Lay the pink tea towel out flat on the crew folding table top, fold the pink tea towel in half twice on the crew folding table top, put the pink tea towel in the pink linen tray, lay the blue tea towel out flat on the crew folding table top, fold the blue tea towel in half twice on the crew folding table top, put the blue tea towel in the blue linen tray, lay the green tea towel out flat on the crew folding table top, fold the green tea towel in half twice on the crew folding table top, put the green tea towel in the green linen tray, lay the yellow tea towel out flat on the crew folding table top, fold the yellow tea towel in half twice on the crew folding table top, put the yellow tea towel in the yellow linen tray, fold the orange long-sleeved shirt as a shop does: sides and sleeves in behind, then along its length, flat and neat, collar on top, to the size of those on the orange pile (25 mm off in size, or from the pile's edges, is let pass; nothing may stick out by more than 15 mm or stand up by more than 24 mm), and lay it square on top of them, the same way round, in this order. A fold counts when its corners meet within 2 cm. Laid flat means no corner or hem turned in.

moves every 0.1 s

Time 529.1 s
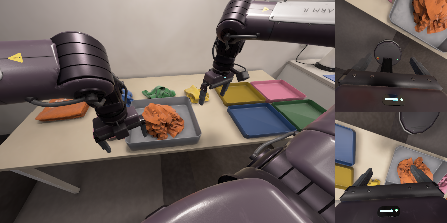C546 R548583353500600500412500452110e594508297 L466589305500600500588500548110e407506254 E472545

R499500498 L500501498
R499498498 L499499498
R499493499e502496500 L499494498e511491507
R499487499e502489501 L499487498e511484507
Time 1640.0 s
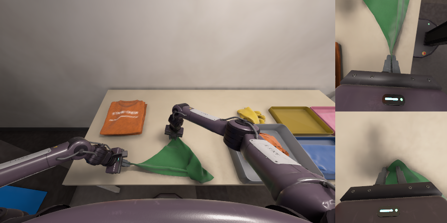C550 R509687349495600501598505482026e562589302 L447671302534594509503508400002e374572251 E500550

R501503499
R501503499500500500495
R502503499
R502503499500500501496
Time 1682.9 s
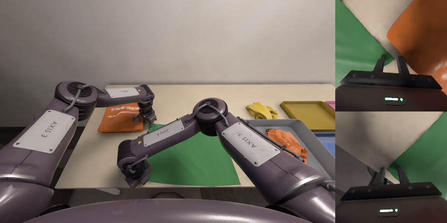C550 R470668284499600500570500572036e533570306 L469668365500600501428499569034e436559312 E500550

hold
R501509498498500501495 L500505499501501501495
hold
hold
R501509498499500501505
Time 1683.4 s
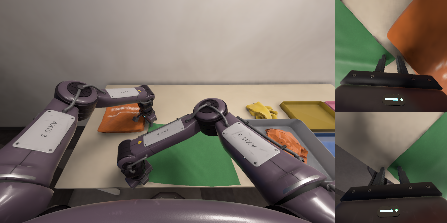C550 R470668284499600500569501572036e533570306 L470668365499600501428499570029e436559312 E500550

hold
hold
R500509497498500501504 L500505499500500501494
R501509498
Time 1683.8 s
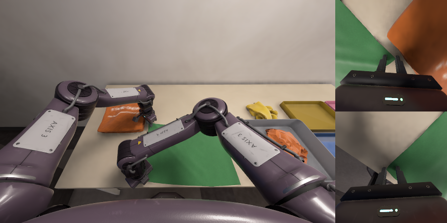C550 R470668284500600501569500572026e533570306 L470668365499600500428499570023e436559312 E500550

R501509498498500502504 L500505498501500501495
L501505498
R501509498498500501504 L501505498501499500495
L501505497
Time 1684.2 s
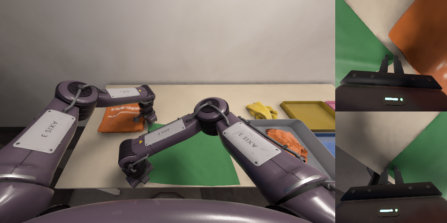C550 R470668285499600500569501572016e534570307 L470668365499600501428499569014e436559312 E500550

R501509499498500501504 L501505498500500500496
R502509499 L501505497
R502509499499500501504 L501505498500500501497
L501505497
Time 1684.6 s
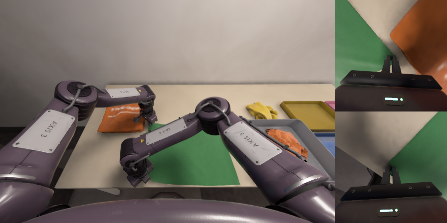C550 R471668285499600500569501572007e535569307 L471668364499600501428499569005e436559312 E500550

R502509499499500500490 L500505498501500500495
L501505497
R502509499
R503509500 L501505497
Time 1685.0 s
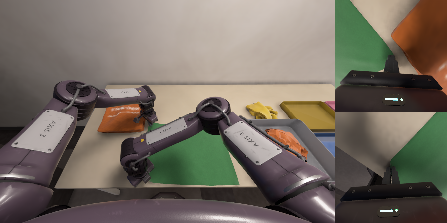C550 R471668285499600499569501572002e535569307 L471668364499600502428498569000e436559312 E500550

hold
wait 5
L501503498
R503508500 L501501498499501500514
R503507500 L500498499500500500507
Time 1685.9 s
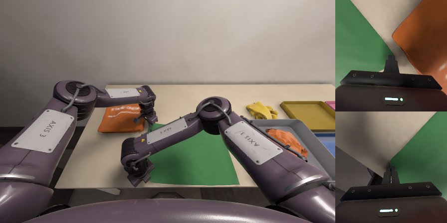C550 R471668285498600499569502572002e536569307 L472668363499600501428499569000e436558312 E500550

R503506500 L500493500500500500529
L500489501
L499489500500500500520
L499492500
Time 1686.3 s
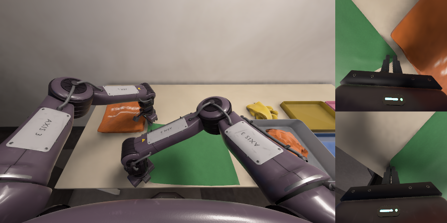C550 R471668285498600499569502572002e536569307 L471664363499600501428499569004e434556311 E500550

L500495500
hold
hold
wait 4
L500501500
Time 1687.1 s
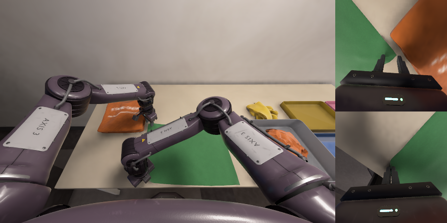C550 R471668285498600499569502572002e536569307 L471663364499600501428499569034e434555311 E500550

hold
hold
hold
L500502500
L499504500499500499504
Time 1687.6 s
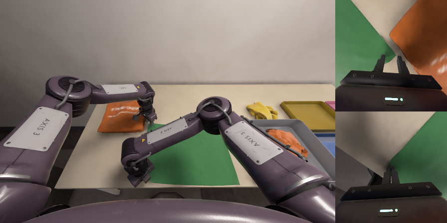C550 R471668285498600499569502572002e536569307 L471663364499600501428499569034e434555311 E500550

L499507501498500498500
L498510503498500498500
L499510502498500498500
L499509500499500499497
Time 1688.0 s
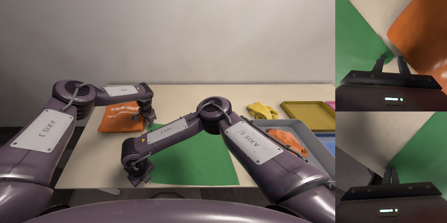C550 R471668285498600499569502572002e536569307 L470666365503600498428503569038e435558311 E500550

L499509499
L499508499
L499506499
hold
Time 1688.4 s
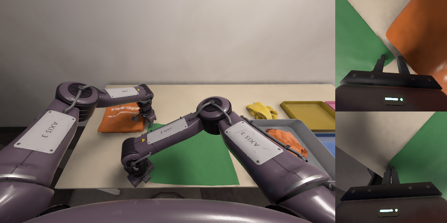C550 R471668285498600499569502572002e536569307 L470668365503600498428504570035e436560311 E500550

L499505499
hold
hold
R503505500
hold
hold
L499505498500500501495
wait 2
L499505499500500500505
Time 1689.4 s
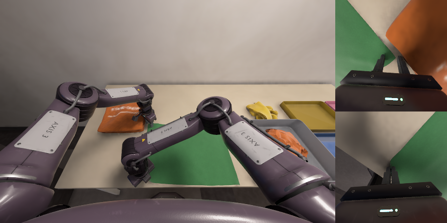C550 R471668285498600499569502572002e536569307 L470668365503600498428504570031e436560312 E500550

hold
L499505499
L499505499500500501494
L500505498
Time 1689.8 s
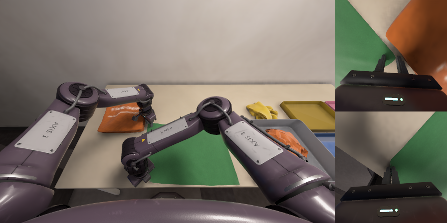C550 R471668285498600499569502572002e536569307 L470668365503600497428504570030e437560312 E500550

L500505498500500501490
L501505498
L500505498501499501493
hold
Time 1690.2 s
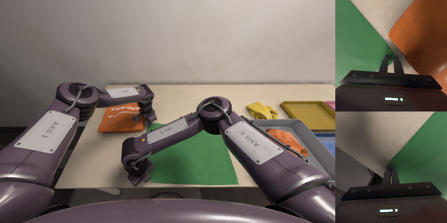C550 R471668285498600499569502572002e536569307 L471668365503600498428504569014e436560312 E500550

L499505499500500501495
L500505498
L500505498501500501497
L501505498
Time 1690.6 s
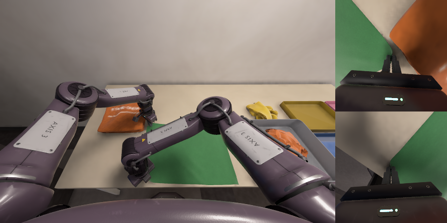C550 R471668285498600499569502572002e536569307 L471668364503600498428504569005e436560312 E500550

L501505498
hold
L501505497
L502505497
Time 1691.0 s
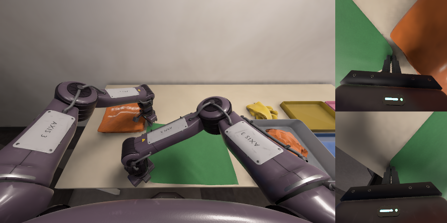C550 R472668285498600499569502572002e536569307 L471668364502600498428503569004e436559312 E500550

L502505497
L502505497499500500495
hold
L501505498500500500500
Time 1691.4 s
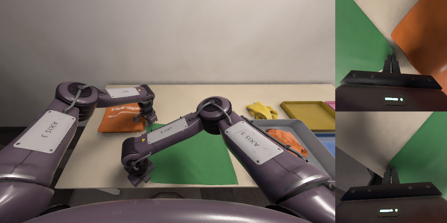C550 R472668285498600499569502572002e536569307 L472668364503600497428504569002e436559312 E500550

hold
hold
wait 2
R503504499500501500500 L501503498500500501500
R503501499500502501500 L502501499500499502500
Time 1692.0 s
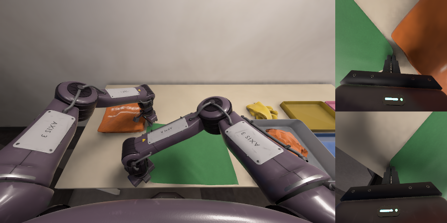C550 R472668285498600499570502572002e536569307 L472668363502600497428503569002e436559312 E500550

R504497499501504501500 L503497499500497503500
R504492499502506502500 L504491499501495504500
R504488499502508503500 L504487500501494504500
R503487499502509503500 L503486500500494505500
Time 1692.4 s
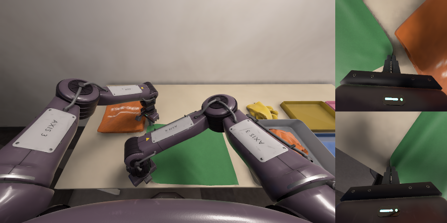C550 R473665285495600502575503566002e539568308 L473665363498600498423500564002e438557311 E500550

R503487499501510503500 L503487499500492505500
R503488499501511503500 L504487500501489504500
R504489499500513503500 L505488500501487504500
R504489498500514504500 L505488500501487504500
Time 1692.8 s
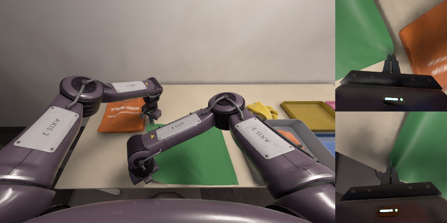C550 R474658285490599504587506550002e544567309 L475658363491600497413494549002e442555312 E500550

R505488498500514504500 L505488499502486504500
R505488498499514504500 L504487499502486503500
R505489499499514503500e511489504 L505488499501486503500
R505489498499515503500e507482504 L504488500501485504500
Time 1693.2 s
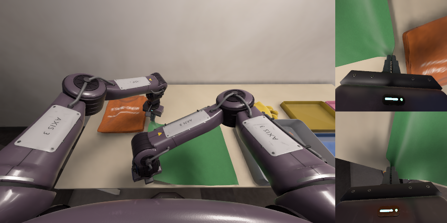C550 R476652285486599506595512530002e549565310 L477652364487599497405488530002e445554312 E500550

R505488498500514504500e509486503 L505489499501486504500
R505488499500514504500e512493502 L505489499501486503500
R505489499499514504500e513495502 L505488499501486503500
R504489499499514504500e509488501 L505487499501486504500e518492499
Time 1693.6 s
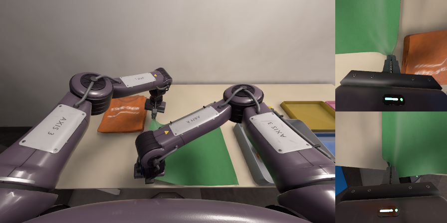C550 R478646285481598509598518509002e553561311 L479646364483598495402483508002e450553312 E500550

R504489499499514503500e505483501 L504488499501486504500e520490498
R504490498500512503500e505486501 L504489499502488503500e516492498
R503493498500509502500 L503493498501491502500e513496498
R502497498499505501500 L501497498500495501500
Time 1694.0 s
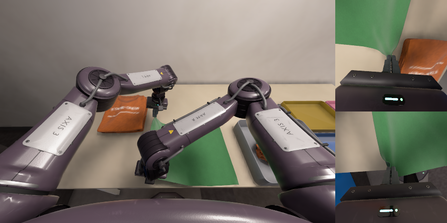C550 R480642285479597512597522493002e555556312 L480642364480598493402479492002e456548311 E500550

R501499499 L500499499500498501500
R500500499500501500500
hold
hold
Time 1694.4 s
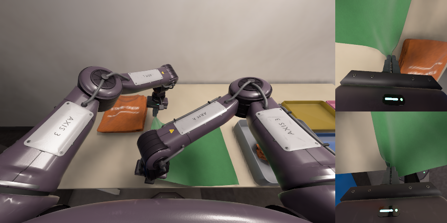C550 R480641285479597512597522491002e555556312 L480641364479598492403479491002e457549311 E500550

hold
B500499500
B500494500
B500484500
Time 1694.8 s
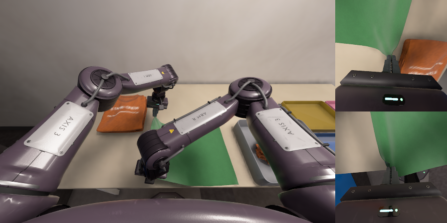C550 R480641285480597512597521491002e555556312 L481642364480598492403479491002e457549311 E500550

B501474500
B501464500
B501456499
B500449499
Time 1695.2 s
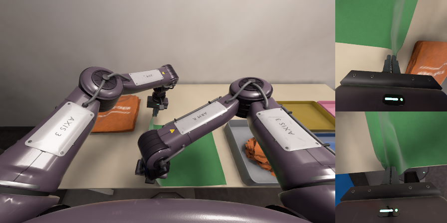C550 R480641285479597512597522491002e556556312 L481642364479598492403479492002e458549311 E500550

B500445499
B501441499
B501438499
B501437499
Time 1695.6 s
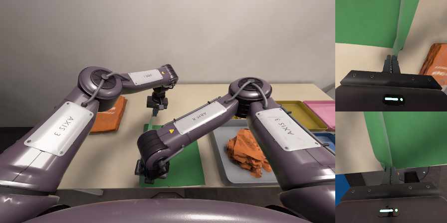C550 R480641285479597512597522491002e552556312 L480642364479598492403479491002e454549311 E500550

B501438499
B501441499
B501445500
B501451499
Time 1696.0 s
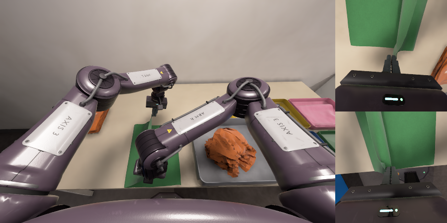C550 R476641285478597512597523491002e545556313 L477641365478597493403477492002e447548312 E500550

B500459500
B500467500
B501475500
L500500496 B501484499
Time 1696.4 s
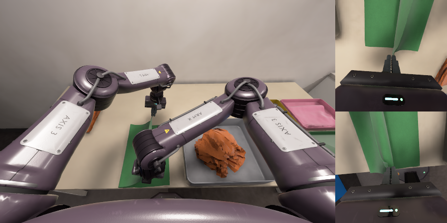C550 R476641285479597512597522491002e547556312 L476641365479597493403478491002e449548312 E500550

hold
hold
hold
hold
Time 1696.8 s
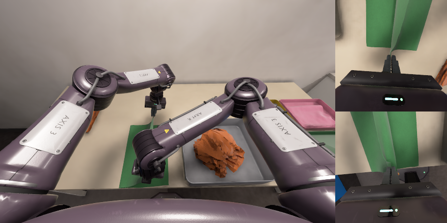C550 R476641285480597512597522491002e549556312 L477641364479598493403479491002e451548312 E500550

L500500497
hold
hold
hold
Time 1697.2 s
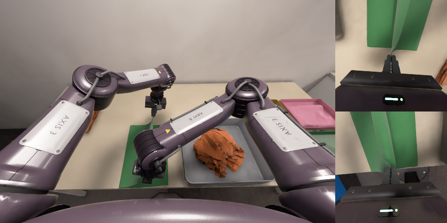C550 R476641285479597512597522491002e549556312 L477641364479597493403478492002e450548312 E500550

hold
hold
hold
R499501498500502501500 L499500497501498500500
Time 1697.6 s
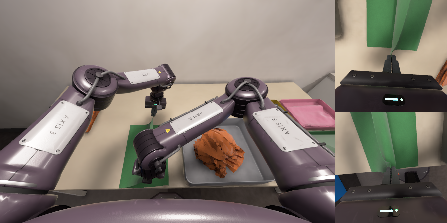C550 R477641285479597512597522491002e549556312 L477641364479598493403479491002e451548311 E500550

R499501497499504502500 L498500497501496500500
R499502496498508503500 L496501497502492501500
R499502496498512504500 L496503497503488502500e511499499
R499502496497515505500 L496503496504485502500
